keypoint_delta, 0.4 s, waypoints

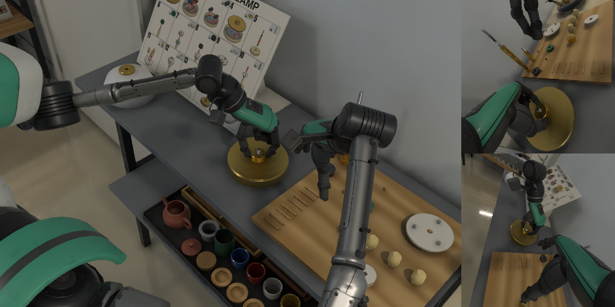R 155 631 592, 0 100 0, -22 0 98, 96, tips 15 -12 123, 24 106 124, 6 106 125, -10 40 66, -21 39 60. L 68 740 747, 0 100 -1, -100 0 2, 18, tips 15 -24 124, 16 -69 125, 6 -45 62, -10 -43 56, -22 -42 51. Base. Camera 770, 1 71 71, 100 -1 0

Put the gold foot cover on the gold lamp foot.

R500500500t500500500i500500500m500500500r500500499l500500500 L493476498490499499511499499t500507500i500492500m500502507r500501503l501502505 B500500501
